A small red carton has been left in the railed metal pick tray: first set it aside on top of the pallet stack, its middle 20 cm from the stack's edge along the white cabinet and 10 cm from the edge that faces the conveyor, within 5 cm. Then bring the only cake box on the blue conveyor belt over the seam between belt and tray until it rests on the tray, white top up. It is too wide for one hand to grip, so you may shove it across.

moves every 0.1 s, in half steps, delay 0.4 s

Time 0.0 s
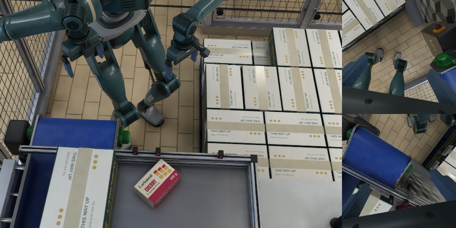C558 R434765458500600499573500568110e363733464 L514788475500600500426500433110e559733535

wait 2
R503500497501504498500
R508502492500512496500
R510504487501520494500e502510496
R515504481500526491500e502512495
R520506476500534489500e504518491
R524506471502542486500e506518492
R529508465505548485500e505522489
R533510460505554483500e508524486
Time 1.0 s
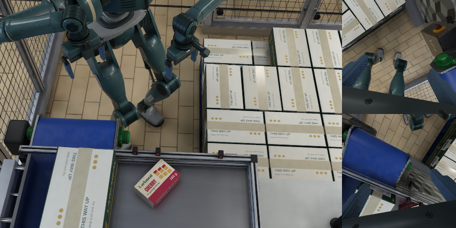C558 R436765455504600499581497558110e363735463 L514788475500600500426500433110e559733535

R537512455506560481500e508524486
R537512451506564481500e510522487
R539514447511568481500e514520484
R543516443513572480500
R547516440513574480500
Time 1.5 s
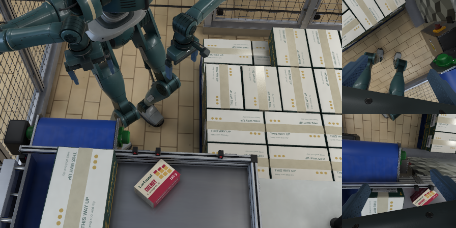C558 R444768446518598498597482516110e365741460 L514788474500600500426500433110e559733535

R547520438513576480500e520526480
R548522436516578479500e522516481 Le499498502
R549524434518578479500e523512477
R552522433519578478500e528514475
R551524435518576479500e528512477
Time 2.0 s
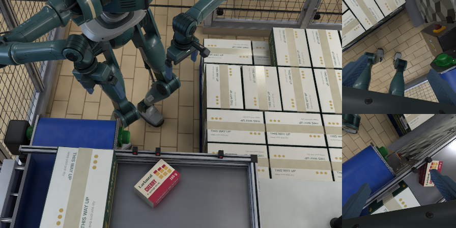C558 R455772431533594492582467452110e370748455 L514788474500600500426500433110e559733535

R550522437516574479500e532510477
R549520439514570478500e531506479
R548520441514568478500e531502479
R545518443513564480500e533500480
R541516446512560479500e532500482
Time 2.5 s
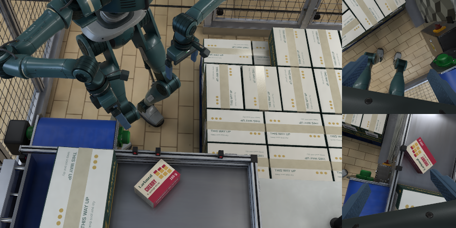C558 R468778413542589481525469408110e377751449 L514788475500600500426500433110e559732535

R538514449509556480500e531498483
R535510452507552479500e529490484
R533506456504548480500e528488486
R529504458504542480500e527494488
R527502464504536482500e525492489
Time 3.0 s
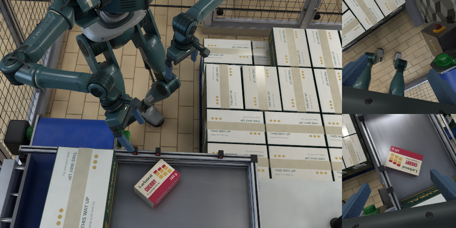C558 R479783399544584467466481408110e386752443 L514788474500600500426500433110e559732535

R523502469503532484500e522488490
R519498471502528486500e518492493
R515498476501522487500e517490492
R511498481500518491500e511492496
R508498486499514493500e508496497
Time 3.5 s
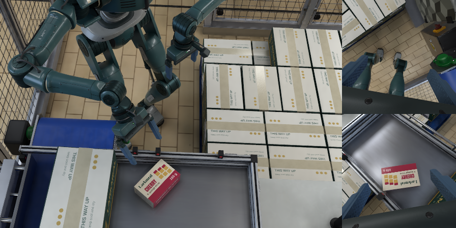C558 R486784388543578454433493426110e393749440 L514788474500600500426500433110e559733535

R506500492500508496500e505498498
R502498495
R501498498
hold
hold
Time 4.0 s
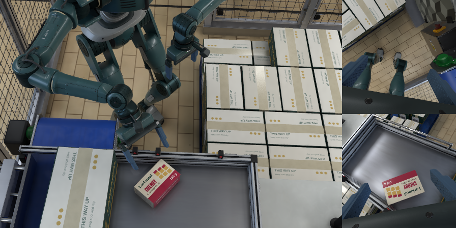C558 R489784383542575448422500437110e397747439 L514788474500600500426500433110e559732535

hold
R500504500500504500500
R499508497500510500500
R500514496500516500500
R499520493500522500500
R497528492500528500500
R498532490502532501500
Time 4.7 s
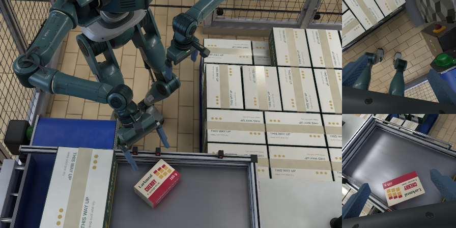C558 R489784383541575447421500439110e397747439 L514788475500600500426500433110e559732535

R498532490502534501500
R498532490502536501500
R497532492502536501500
R497532492502536501500
R499532493502534501500e542508495
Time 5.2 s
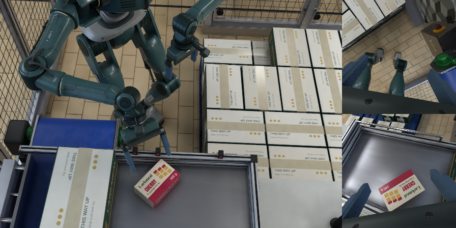C558 R489790381527575440409500459110e404750437 L514788474500600500426500433110e559732535

R499532493502534501500e544506495
R499530493500534500500e543510497
R497530492500536500500e542512499
R496532494502534501500
R498532495502534501500
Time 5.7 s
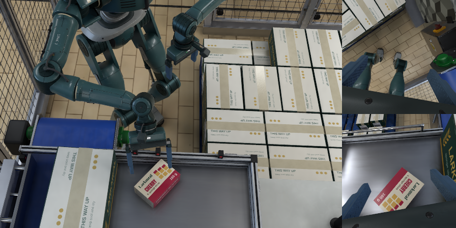C558 R488799379507576436401500490110e414752435 L514788474500600500426500433110e559732535

R498532495503534499500
R498532495501536498500
R498530495501536498500
R500530496502534501500
R500532496502534501500
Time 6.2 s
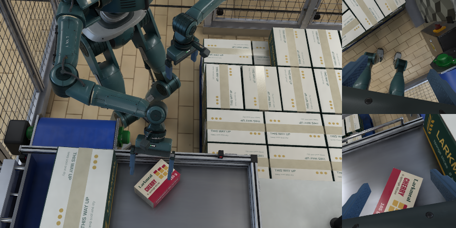C558 R488807377487577438402500521110e426756435 L514788475500600500426500433110e559733535

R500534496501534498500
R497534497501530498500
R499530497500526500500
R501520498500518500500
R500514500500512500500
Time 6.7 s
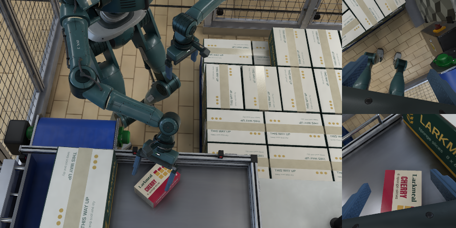C558 R487815376468578446414500551110e439761438 L514788474500600500426500433110e559733535

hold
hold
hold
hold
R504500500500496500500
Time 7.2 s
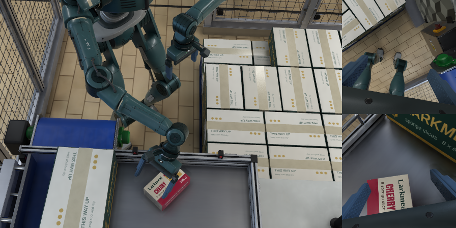C558 R487822375460579454425500566110e448763441 L514788475500600500426500433110e559733535

R512500503501492498500
R520500509499486497500
R527498512498480499500
R537498514498474499500
R545498518499468497500
R546500520499466497500
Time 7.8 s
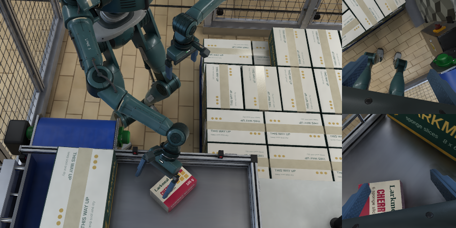C558 R489822376462579452422501563110e446763440 L514788474500600500426500433110e559733535

R544500520497466497500
R546498519497468497500
R546498520499468497500
R548498521500468496500
R548498521500466496500
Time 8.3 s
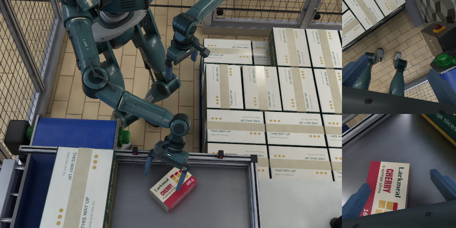C558 R499821380477579443409503541110e443763439 L514788475500600500426500433110e559733535

R548498521500466496500
R548498521499466497500
R547500523499468497500
R547500523502468496500
R541500521502470496500
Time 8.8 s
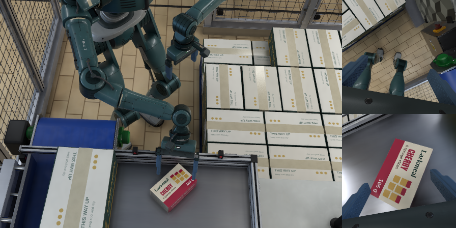C558 R511821385498578438401507512110e442763439 L514788475500600500426500433110e559733535

R534498517500474496500
R523500512499482497500
R515500507501490498500
hold
R502500501500498500500
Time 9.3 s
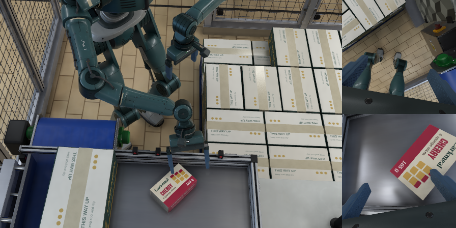C558 R523820390518578440402509483110e441763439 L514788475500600500426500433110e559733535

R500500500
hold
hold
R500504500
R500508500
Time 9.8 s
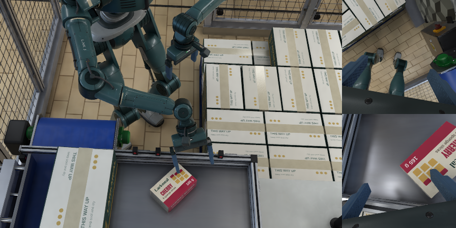C558 R526820392523578441403510476110e441763439 L514788475500600500426500433110e559733535

R500514500
R500518500e504500502
R492518499
R485512495
R469514491
R460514487
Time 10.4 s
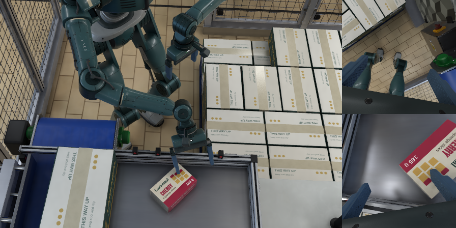C558 R526823392523578441403510476110e442764439 L514788474500600500426500433110e559732535

R450512484
R446512483
R445512482
R445512482
R443512481
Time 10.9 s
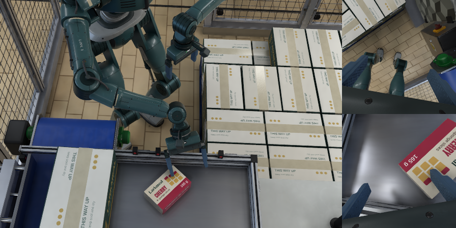C558 R518823389522577440403509476110e435763438 L514788475500600500426500433110e559732535

R439512479
R441512480
R441512480
R442512483
R443510481
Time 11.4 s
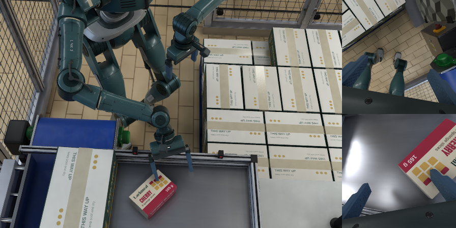C558 R505823385523577440403509476109e422762436 L514788475500600500426500433110e559733535

R450504484
R460496487503504499500e471484500
R473488488502510501500e487484499
R483482488502518501500
R487488490501526503500
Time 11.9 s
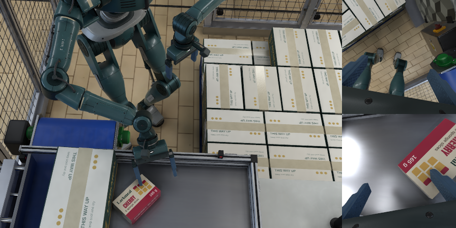C558 R492823381522577440403509476109e411761437 L514788475500600500426500433110e559733535

R486496487500534504500
R484500486500536504500
R482502486500538504500
R482502487500538504500
R483502488500536504500
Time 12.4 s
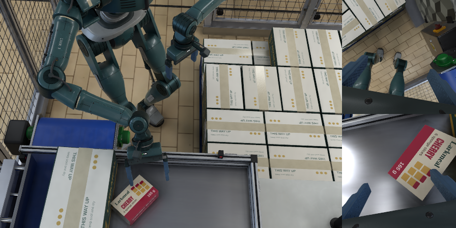C558 R486821378510578438400508494110e412759436 L514788475500600500426500433110e559733535

R483502488502536505500
R483502488502536505500
R485502489502536505500
R485500489500534504500
R490500493501526503500
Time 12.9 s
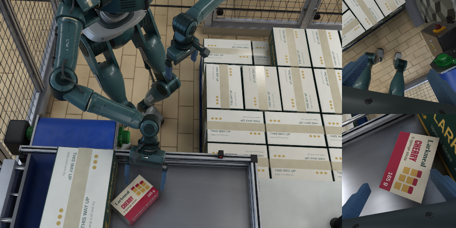C558 R481821375486579440404504528110e422761436 L514788475500600500426500433110e559733535

R493500497501516503500
R496500498
hold
hold
R501500498500504500500
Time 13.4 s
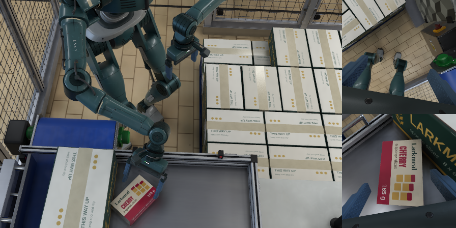C558 R478821373469579447414500551110e431762437 L514788475500600500426500433110e559733535

R501500498500510500500
R503502499500518500500
R503504499500522500500
R502512501500522500500
R500520500500518500500
R500530500500510500500
